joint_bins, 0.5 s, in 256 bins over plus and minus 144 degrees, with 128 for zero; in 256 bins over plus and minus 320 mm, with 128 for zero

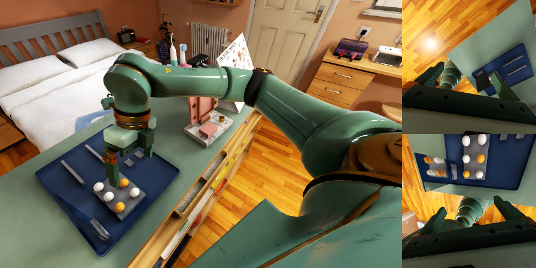R joints 80 30 -71 111 -122 106 13, 393 -41 226, -11 32 -94, 52 -79 -33, 110. L joints 130 72 -96 112 -127 144 -134, 371 369 393, 1 0 -100, 87 -50 0, 110. Torso joints 381. Base. Head -36 47. Camera 116 -47 577, 55 -40 -73, -59 -81 0

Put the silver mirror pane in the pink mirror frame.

133 118 123 121 131 124 93 255 128 128 128 128 128 128 128 255 128 128 128 128 128 128
